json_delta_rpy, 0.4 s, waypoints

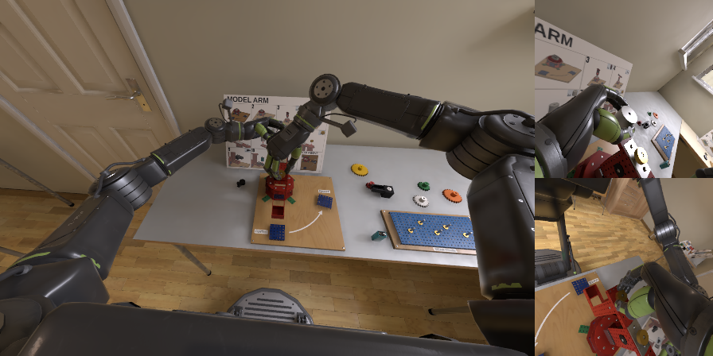R 434 -6 1016, -4 3 -100, -55 84 5, 17, tips 15 31 124, 24 62 125, 6 64 125, -10 43 56, -22 41 51. L 595 -5 1019, -33 -91 -24, -94 34 0, 32, tips 15 -23 124, 24 -70 125, 6 -70 126, -10 -43 56, -22 -42 51. Base. Head 5 50. Camera 100 8 1395, 63 5 -77, 8 -100 0

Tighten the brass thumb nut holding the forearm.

{"right": {"position": {"x": 1.0, "y": -0.6, "z": -0.1}, "rotation": {"roll": -0.4, "pitch": 0.2, "yaw": -9.1}, "grip": 0.01, "thumb": {"thumb_x": 4.6, "thumb_y": 9.6, "thumb_z": -3.2}, "index": {"index_x": -2.0, "index_y": -6.0, "index_z": -2.0}, "middle": {"middle_x": -0.4, "middle_y": -8.6, "middle_z": -3.3}, "ring": {"ring_x": -0.3, "ring_y": -0.4, "ring_z": 0.1}, "little": {"little_x": 0.5, "little_y": -0.2, "little_z": 0.3}}, "left": {"position": {"x": 0.0, "y": -0.1, "z": 0.3}, "grip": 0.18, "thumb": {"thumb_x": 1.8, "thumb_y": -19.8, "thumb_z": -5.0}, "index": {"index_x": -0.7, "index_y": 9.8, "index_z": -2.3}, "middle": {"middle_x": 0.2, "middle_y": 8.7, "middle_z": -2.6}, "ring": {"ring_x": -0.1, "ring_y": -0.3, "ring_z": -0.2}, "little": {"little_x": 0.7, "little_y": 0.8, "little_z": 0.8}}, "base": {"forward": 0.0, "left": -0.1, "turn_left": 0.0}, "head": {"pan": -0.2, "tilt": 0.0}}
